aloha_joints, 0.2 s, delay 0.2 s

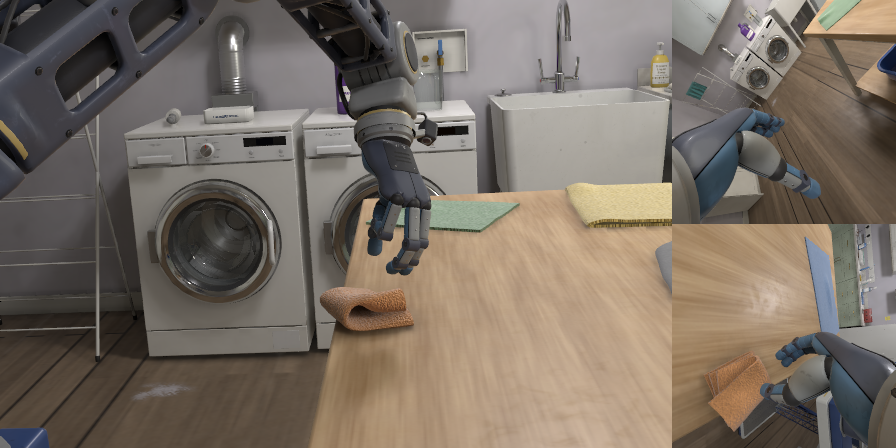R joints 45 52 24 70 147 -91 -54, 621 -453 78, 0 33 -94, -85 -50 -17, 37, tips 13 15 104, 20 64 105, 5 64 105, -9 34 55. L joints 2 9 31 116 134 -29 -117, 641 -41 215, 0 0 -100, -100 0 0, 81, tips 13 10 103, 18 -89 104, 3 -89 105, -11 -90 102. Torso joints 523. Camera -290 -481 318, 97 9 -22, 7 -100 -6
[0.032, 0.159, 0.536, 2.033, 2.340, -0.511, -2.047, 1.00, 0.013, 0.010, 0.103, 0.018, -0.089, 0.104, 0.003, -0.089, 0.105, -0.011, -0.090, 0.102, 0.783, 0.906, 0.413, 1.227, 2.568, -1.582, -0.941, 0.46, 0.013, 0.015, 0.104, 0.020, 0.064, 0.105, 0.005, 0.064, 0.105, -0.009, 0.034, 0.055, 0.523]

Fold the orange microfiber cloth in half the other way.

[0.032, 0.159, 0.536, 2.033, 2.340, -0.511, -2.047, 1.00, 0.013, 0.010, 0.103, 0.018, -0.089, 0.104, 0.003, -0.089, 0.105, -0.011, -0.090, 0.102, 0.757, 0.982, 0.366, 1.124, 2.640, -1.703, -0.774, 0.46, 0.013, 0.014, 0.104, 0.020, 0.064, 0.105, 0.005, 0.064, 0.105, -0.009, 0.034, 0.056, 0.523]
